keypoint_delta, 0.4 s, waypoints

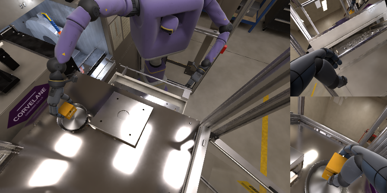R -349 629 263, 21 95 -25, -43 -14 -89, 54, tips 17 6 106, 26 76 106, 7 76 106. L 376 934 626, -40 88 -24, 40 41 82, 36, tips 17 -15 106, 26 -66 107, 7 -66 107. Camera 2013, 3 88 48, 100 -4 0

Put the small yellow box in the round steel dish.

R500530500494498487506502513t504537491i500474494m500485498 L500532501502501503498497496t500500500i500501500m500500500
